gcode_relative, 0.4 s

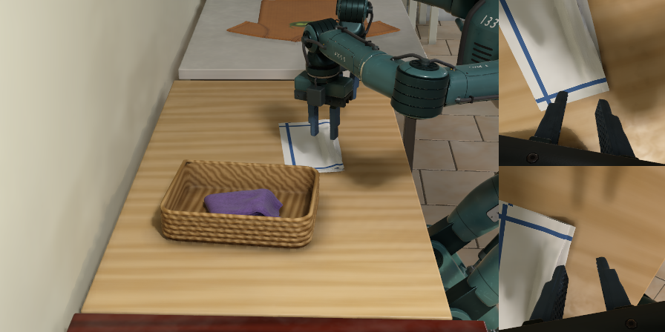R 399 -82 82, 5 -6 -100, -82 -57 -1, 34. L 451 134 85, -4 -6 -100, -89 46 1, 33. Base. Camera 507 1676 758, 6 -90 -44, -100 -6 -2

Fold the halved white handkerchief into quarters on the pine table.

T1 G91 G1 X0.8 Y14.0 Z0.2 A-1.5 B-0.8 C13.8 S33.9
T2 G91 G1 X22.3 Y-8.5 Z0.4 A-1.8 B0.7 C-13.6 S36.3
